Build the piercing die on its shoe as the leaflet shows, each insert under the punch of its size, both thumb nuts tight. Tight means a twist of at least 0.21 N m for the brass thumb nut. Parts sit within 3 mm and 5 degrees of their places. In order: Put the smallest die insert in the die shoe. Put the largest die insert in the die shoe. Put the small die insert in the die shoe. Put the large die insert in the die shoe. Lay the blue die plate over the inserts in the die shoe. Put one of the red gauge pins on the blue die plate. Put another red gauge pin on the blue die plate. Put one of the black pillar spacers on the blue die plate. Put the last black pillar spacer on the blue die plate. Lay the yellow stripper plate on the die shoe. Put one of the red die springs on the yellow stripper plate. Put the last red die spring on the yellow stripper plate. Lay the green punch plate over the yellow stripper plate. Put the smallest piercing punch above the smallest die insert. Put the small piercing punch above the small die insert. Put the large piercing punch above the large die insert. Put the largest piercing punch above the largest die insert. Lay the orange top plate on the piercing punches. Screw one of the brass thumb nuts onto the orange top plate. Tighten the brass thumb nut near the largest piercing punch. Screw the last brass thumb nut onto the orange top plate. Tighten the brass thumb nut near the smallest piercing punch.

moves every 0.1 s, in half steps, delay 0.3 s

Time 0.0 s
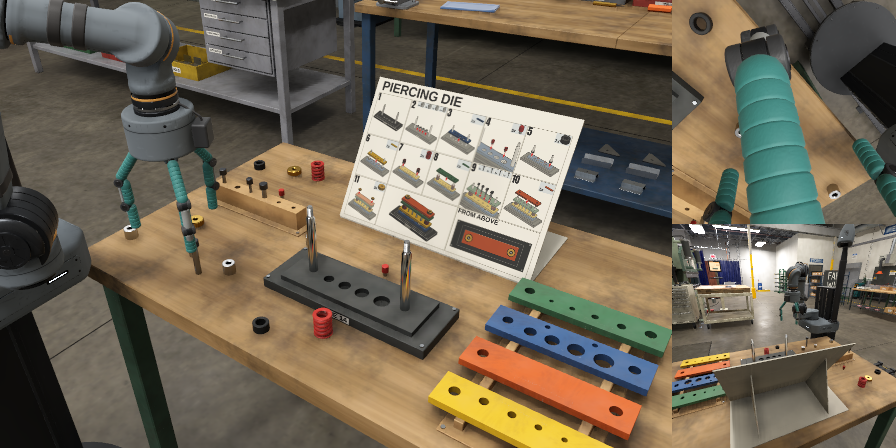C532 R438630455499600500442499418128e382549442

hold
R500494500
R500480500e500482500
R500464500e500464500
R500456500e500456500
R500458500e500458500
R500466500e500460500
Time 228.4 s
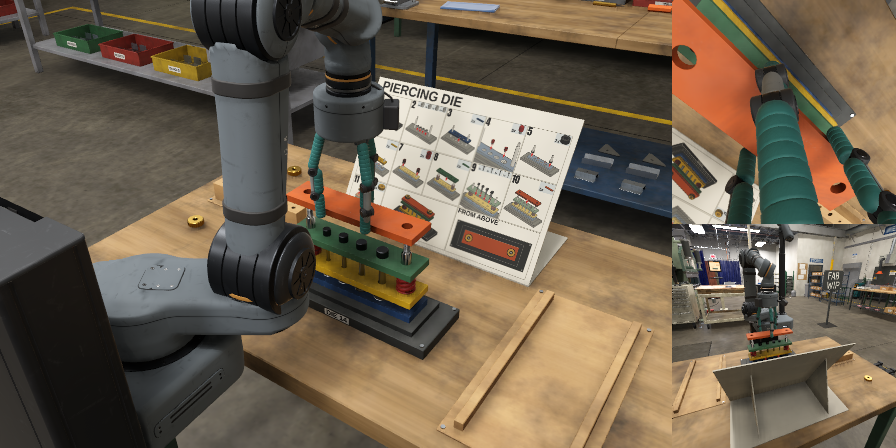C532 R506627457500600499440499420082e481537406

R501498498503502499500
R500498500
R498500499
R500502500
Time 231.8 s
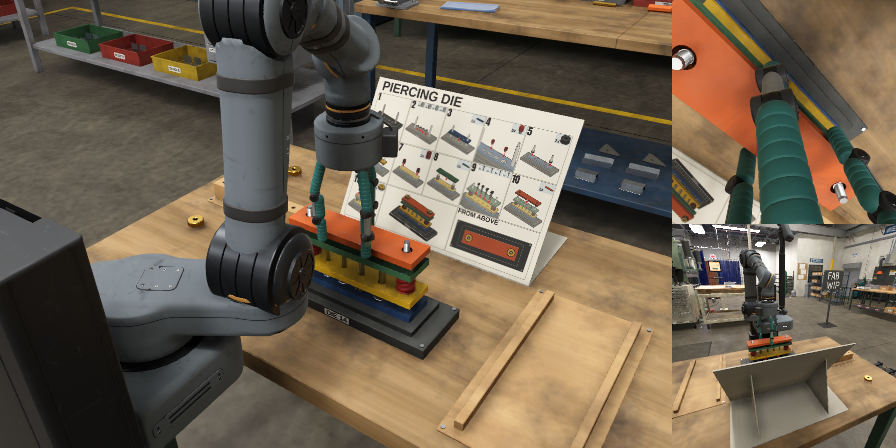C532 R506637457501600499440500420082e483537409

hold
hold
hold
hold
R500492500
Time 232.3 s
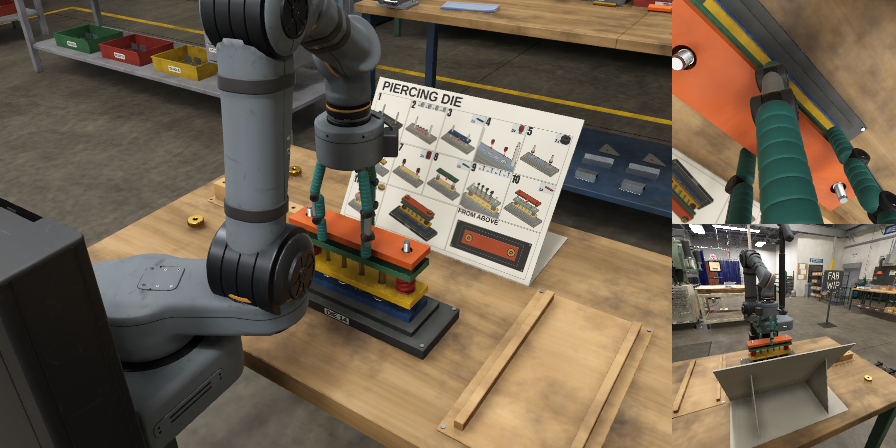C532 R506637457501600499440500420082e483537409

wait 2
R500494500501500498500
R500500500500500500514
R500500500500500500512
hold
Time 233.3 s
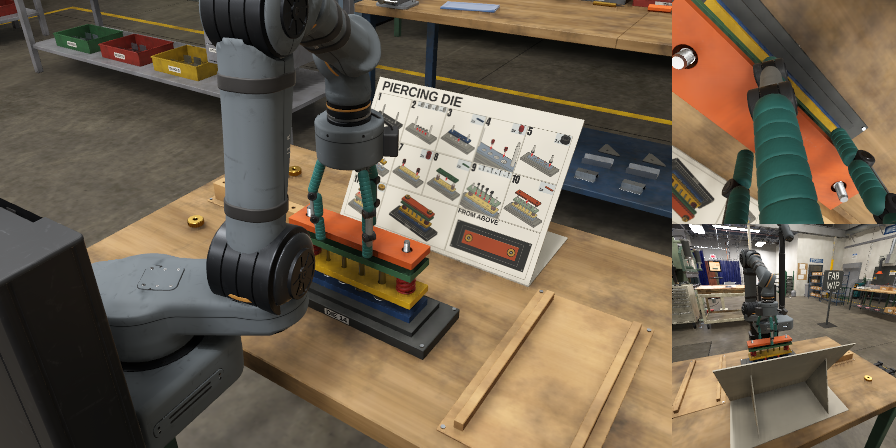C532 R506637457501600499440500420093e483537409

hold
R500488500
R499474502502500501500
R497462514507500499500
R493456527513498499460
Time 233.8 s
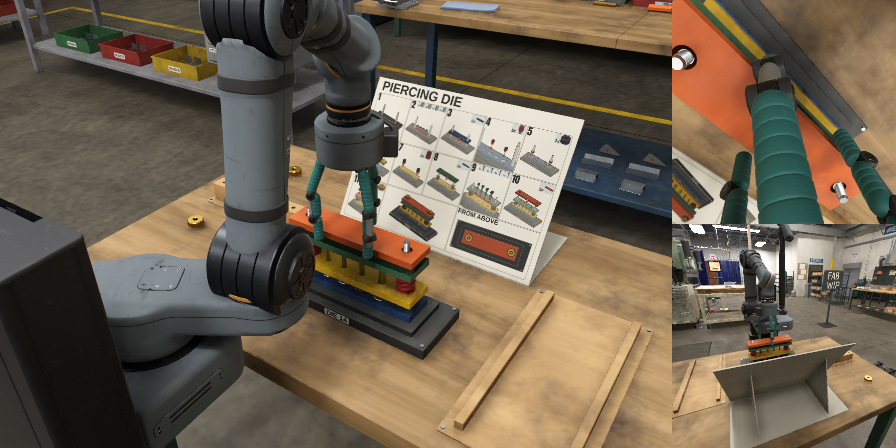C532 R506637456501600499440500420094e483537409

R488462545521494496460
R485474563528494494460
R479484582531492493465
R475490598531490493500
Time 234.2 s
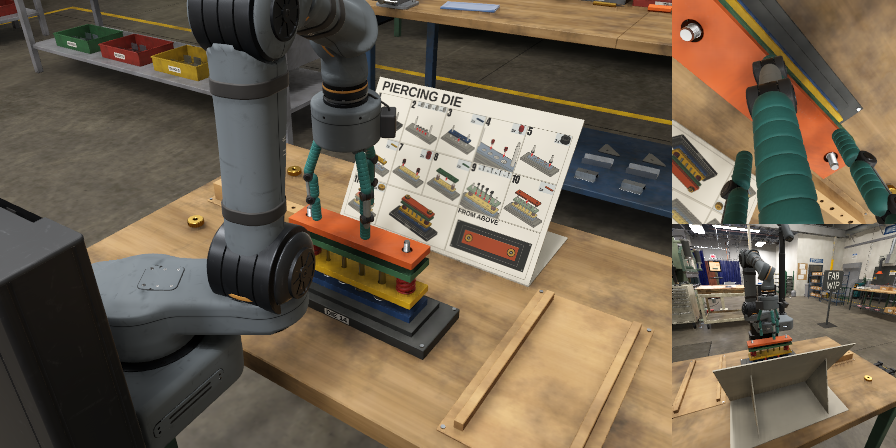C532 R505629461502600507441507420089e481537405

R472502605524490495500
R471512607515490495500
R471520607509488495500
R470526604506490496500
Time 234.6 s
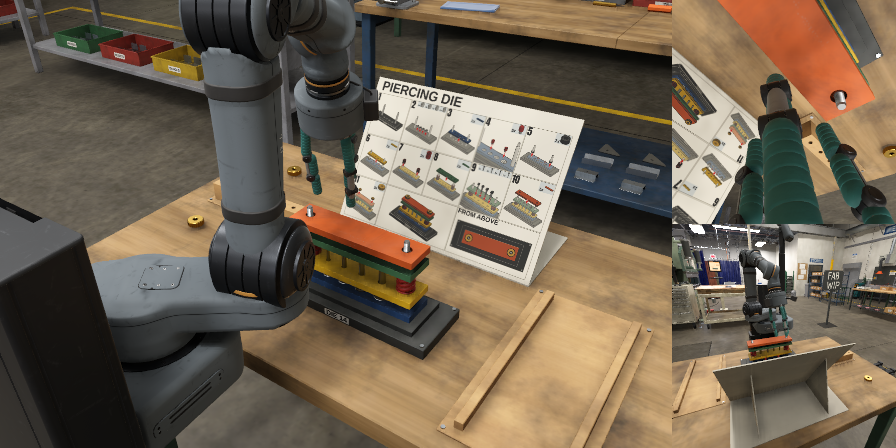C532 R501626479506596528447527419055e479537404

R471530603503490497500
R472532603502490496500
R472532603502490496500
R472532603502490494500
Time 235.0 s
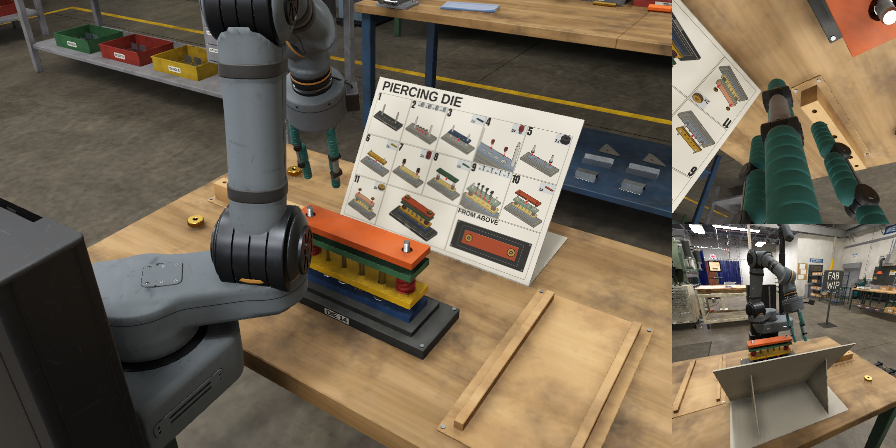C532 R494631502506594533454532417051e480538421

R471530603502490494500
R471532603500490496500
R472532603500490496500e487546594
R472532603502490494500
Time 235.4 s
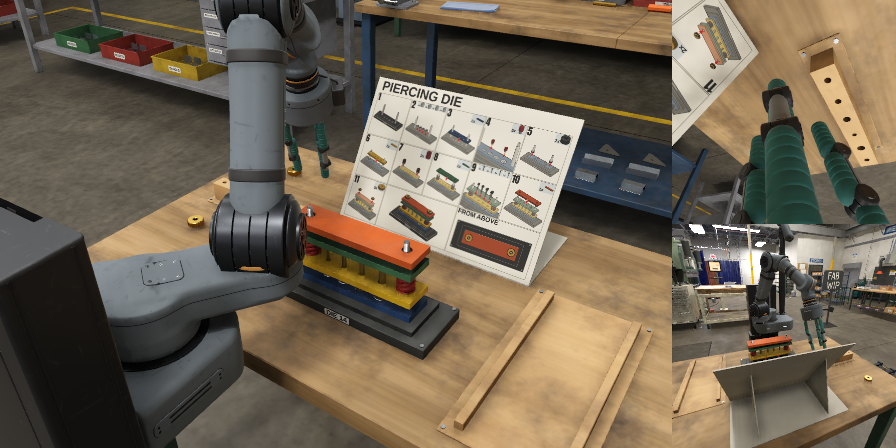C532 R488637524506594534462533414051e479542443

R473532601502490494500
R473532601502490496500
R472532603502488496500
R473532601502490494500
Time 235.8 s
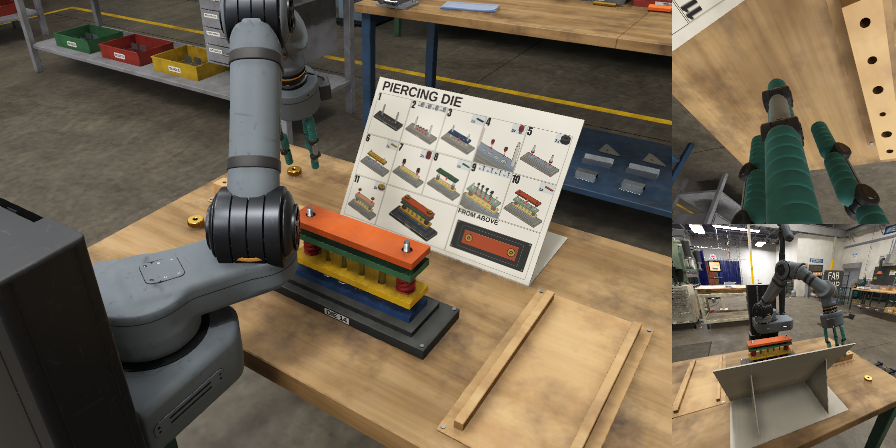C532 R482644546506594533470533411051e476551464

R476530596502492494500
R478526584503492497500
R486520561503494497500
R493512538503496497500
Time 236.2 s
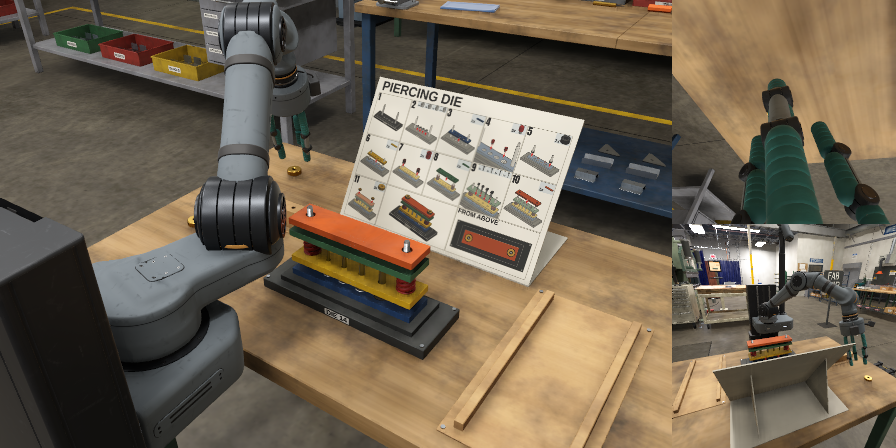C532 R476651568506594533477533408051e471563484

R497506518
hold
hold
R503500499500500500500
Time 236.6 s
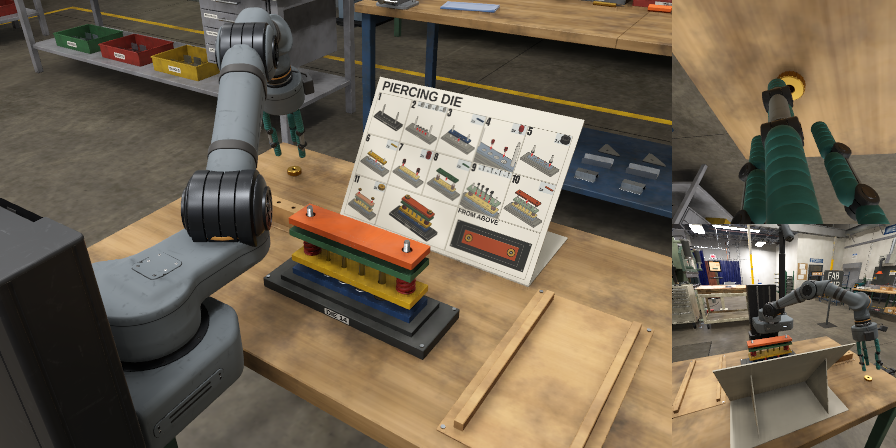C532 R473654579506594534482534408051e467574496

hold
hold
R501510503
R501520507
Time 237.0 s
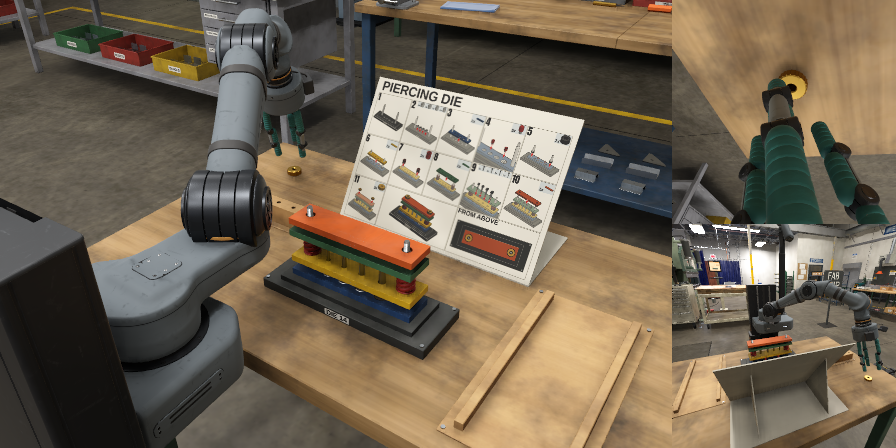C532 R473654579506594534482534408051e467574496

R502534512
R503544514
R504544512
R502536512
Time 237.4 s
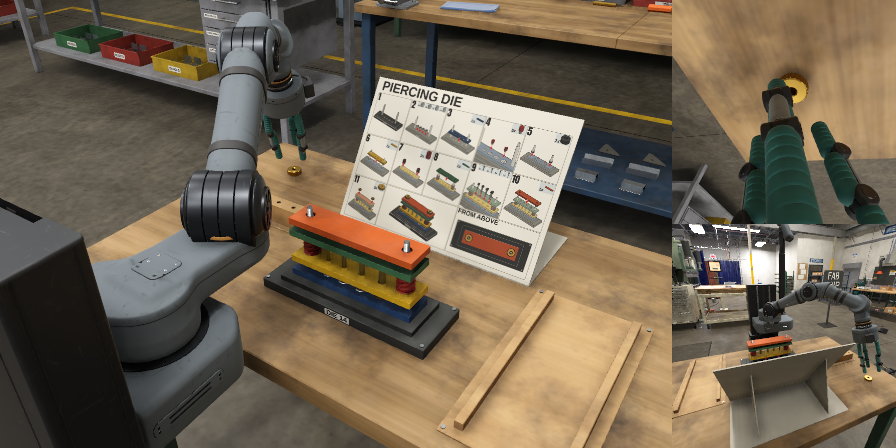C532 R473657580506594534482534408051e467575497

R500526511
R501520509
R500512504
hold
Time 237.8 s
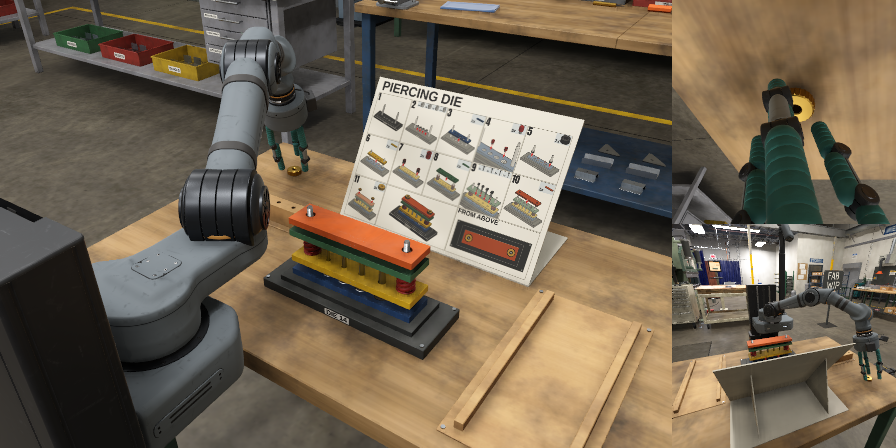C532 R474666583506594534482534408051e467582501

hold
R500498500500500500485
hold
hold
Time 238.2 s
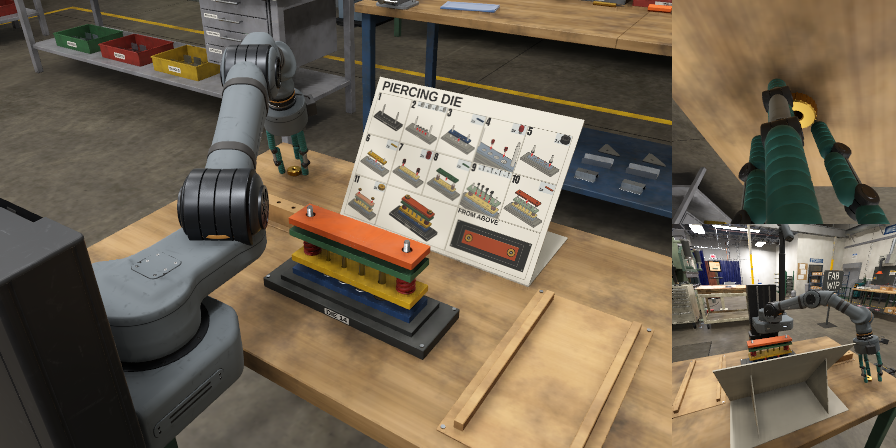C532 R474668584506594534482534408051e466584502

hold
hold
hold
hold
hold
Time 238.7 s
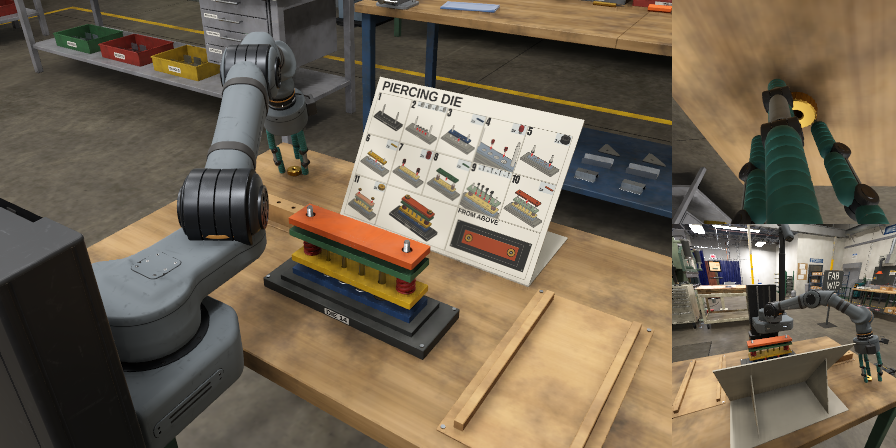C532 R474668584506594534482534408048e466584502

hold
hold
R500500500500500500506
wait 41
R501490498
R502478494
R505470478
R509470456
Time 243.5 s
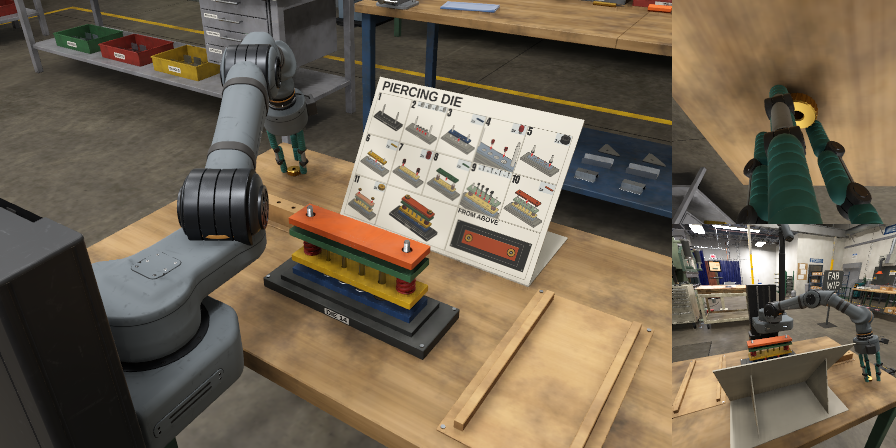C532 R474668584506594534482534408040e466584502

R514478434
R517490423
R517502418
R516510420
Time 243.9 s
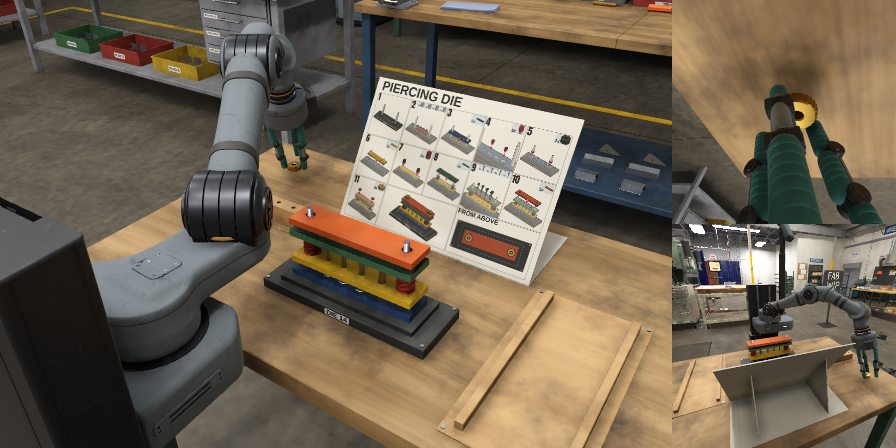C532 R475663579506594534482535408040e468577497

R513516427
R513518438e517486459
R508518460
R504516480
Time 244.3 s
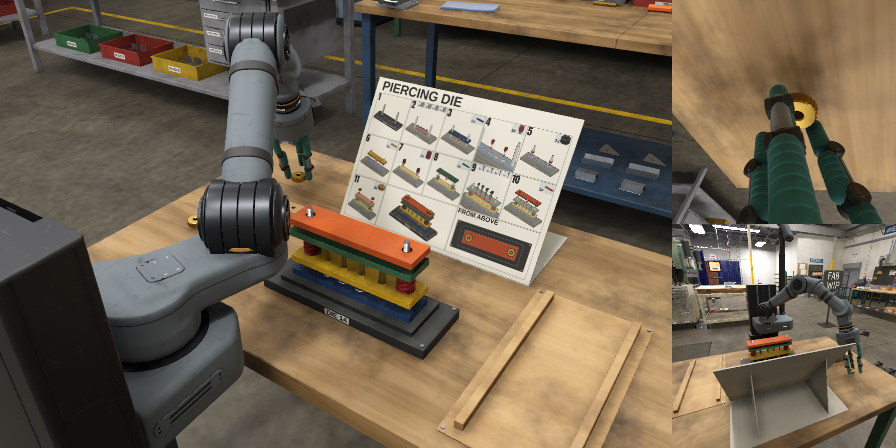C532 R479662562506594535482535408040e473566484

R500510494
hold
hold
hold
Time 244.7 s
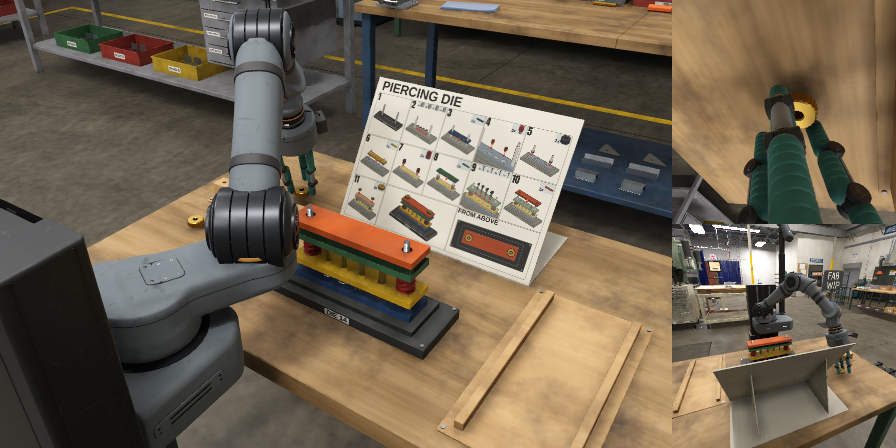C532 R480666553506594534482535408040e475565478

R500500500
R500504500
R500508500
R500508500
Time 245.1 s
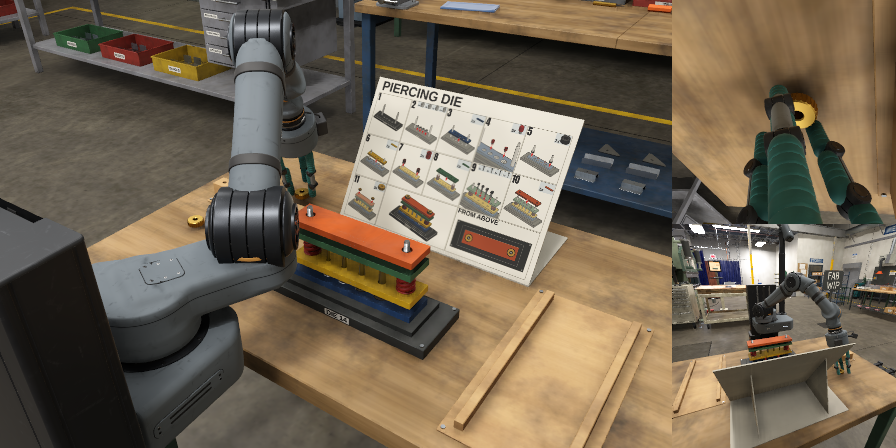C532 R480667552506594534482534408040e475565478

R500508500
R500508500
R500510500
R500500500
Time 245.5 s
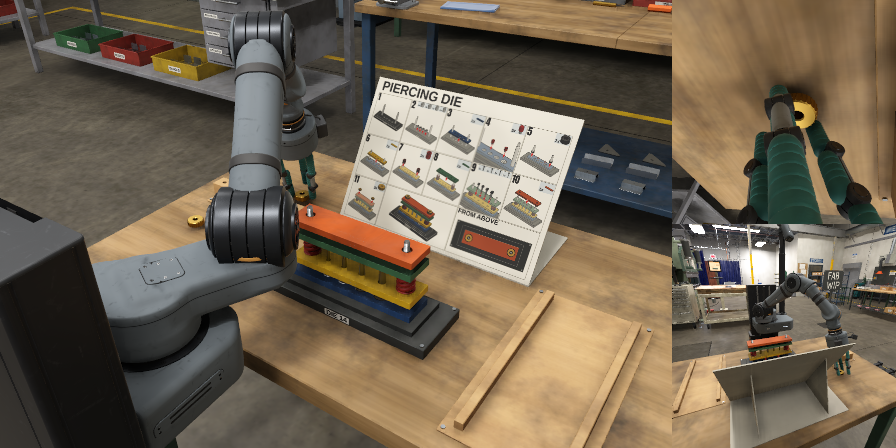C532 R480668553506594534482534408040e475565479

hold
hold
hold
hold
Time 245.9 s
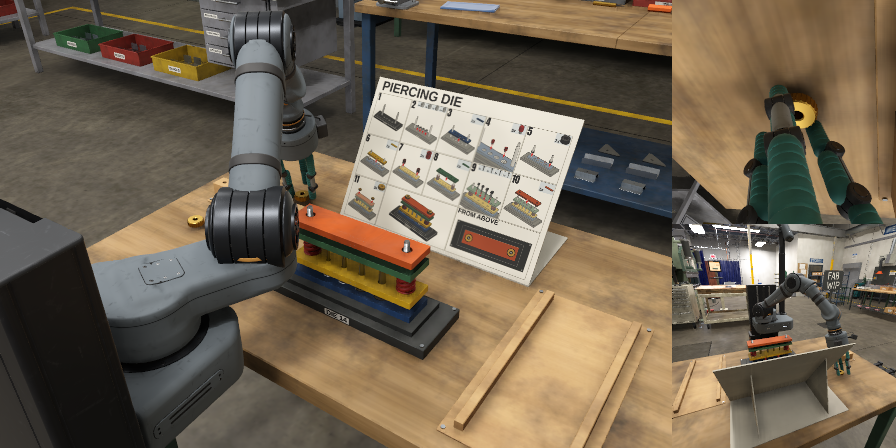C532 R480668553506594534482534408040e475566479

hold
R500500500500500500515
R500500500500500500511
hold
hold
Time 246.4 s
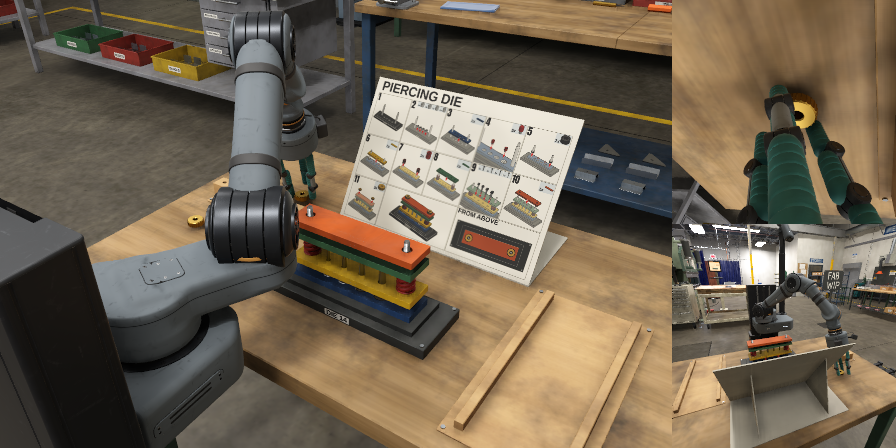C532 R480668553506594534482534408040e475565479

hold
hold
R500488500
R501474498
R501464498494498500500
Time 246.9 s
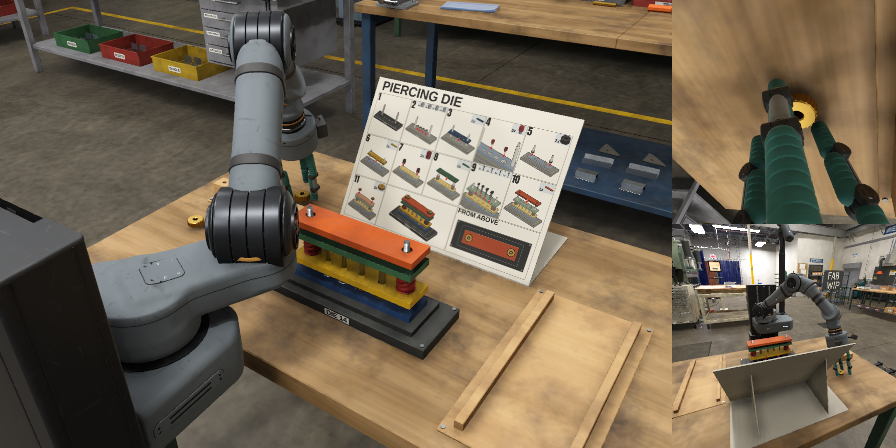C532 R480668553506594534482534408051e475565479

R500464496485494500492
R498470495473492502500
R499476493469490502500
R497480492466490503500
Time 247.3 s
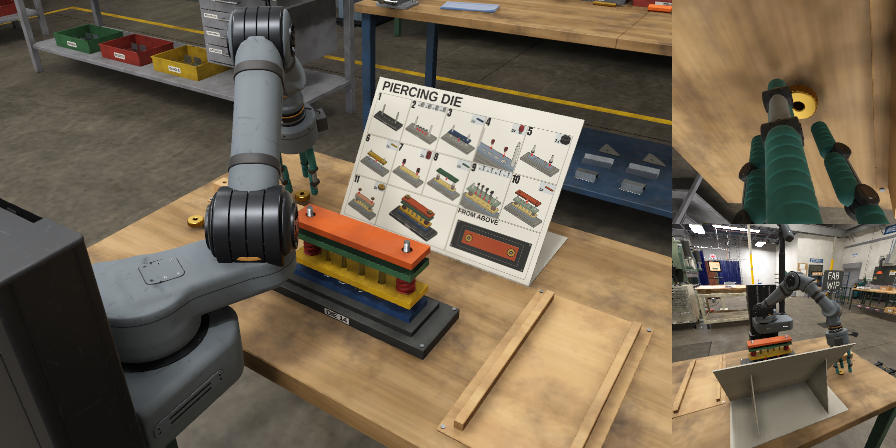C532 R481663552506594532482533407051e475563478

R498484490469490502500
R499490493478492502500
R500496496487496501500
R501498498493498501500
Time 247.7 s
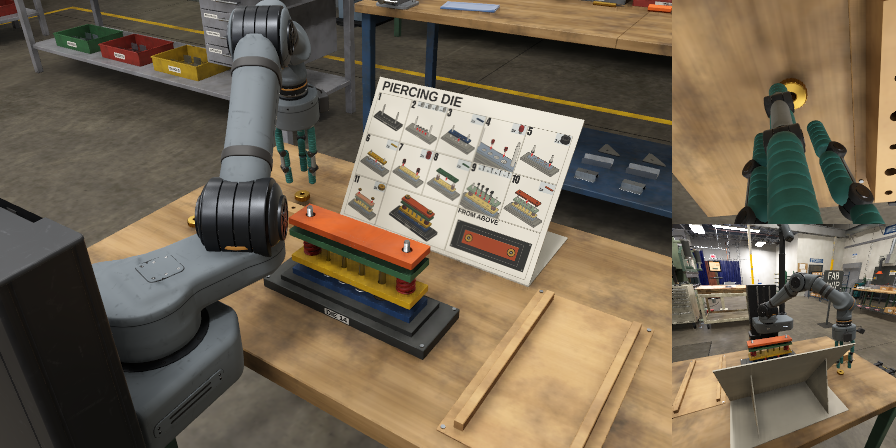C532 R480657551502599512488512401043e474566486

hold
hold
hold
R500508500
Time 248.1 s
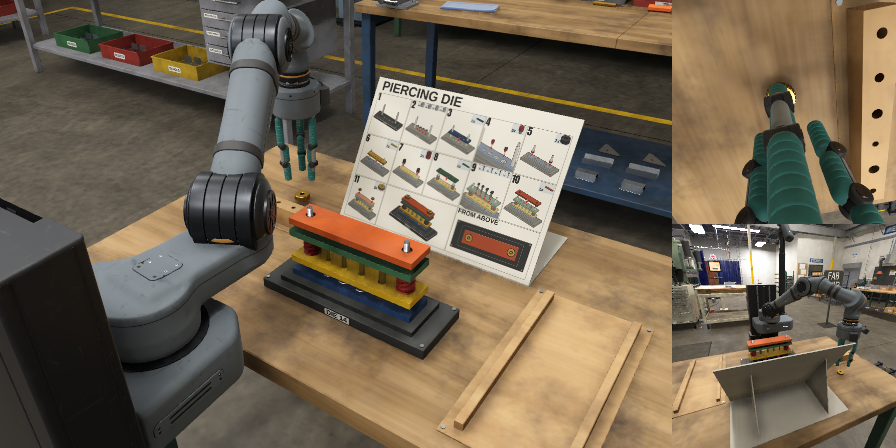C532 R480655550500600500492500400043e473570492

R499520502
R499536502
R499546502
R499544502
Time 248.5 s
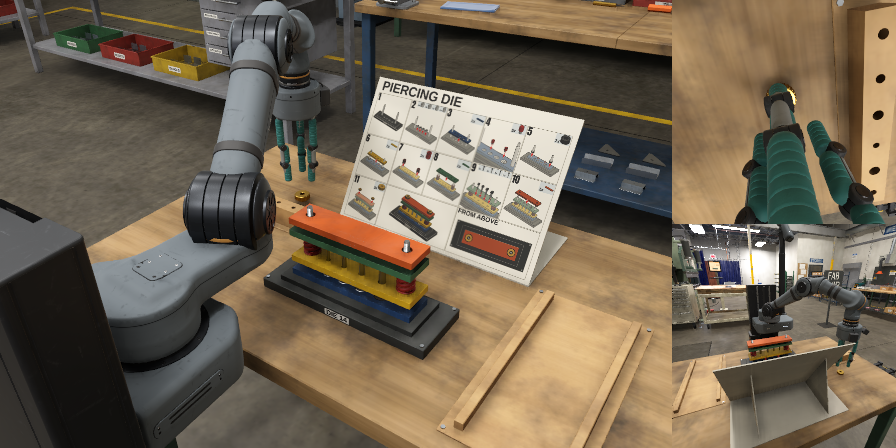C532 R480657550500600500492500400043e473570492

R499538502
R500530500
R501522498
R500512500
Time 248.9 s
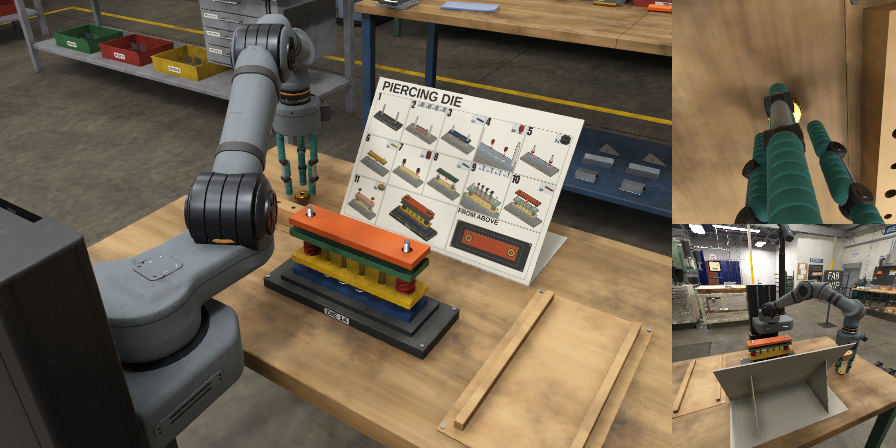C532 R480666550500600500492500400043e473574494

hold
hold
R500498500500500500481
hold
